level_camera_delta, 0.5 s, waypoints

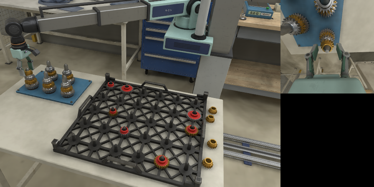R -558 623 996, 0 100 0, -28 0 -96, 56. Base. Camera 736, 2 60 80, 100 -4 0

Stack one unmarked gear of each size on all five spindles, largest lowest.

R505460499500500500500 B500500500
